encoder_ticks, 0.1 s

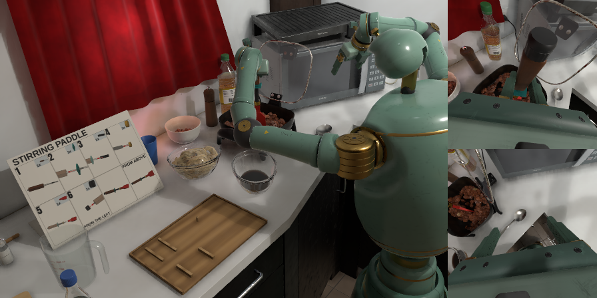R joints 127 46 -77 123 145 -136 -38, 441 -202 1193, 48 -12 -87, -26 -96 -1, 98. L joints 96 24 -57 78 100 -77 23, 670 43 1188, 54 -62 -58, -76 -65 0, 26. Torso joints 289. Base. Camera -498 1089 1801, 69 -51 -51, -63 -77 -8
3489,2570,1168,3442,3699,496,1612,98,3143,2319,1401,2930,3188,1170,2304,26,289,0,0,2048

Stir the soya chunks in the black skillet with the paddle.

3490,2570,1168,3442,3699,496,1612,98,3144,2323,1389,2986,3172,1169,2363,0,289,0,0,2048
